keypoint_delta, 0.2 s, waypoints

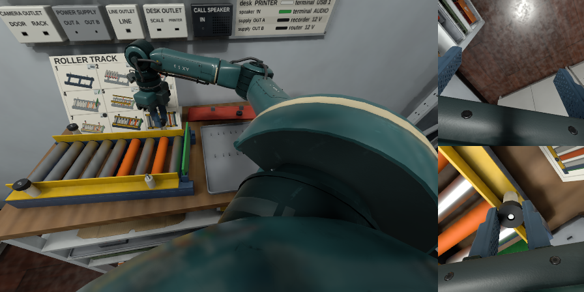R -201 341 465, 0 100 0, 34 0 94, 27. L -526 192 -134, 0 100 0, -57 0 -82, 110. Base. Head -56 45. Camera 449, 0 71 71, 100 0 0

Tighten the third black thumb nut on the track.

R500499500491500519510500480 L500500500 B500500500 E501500
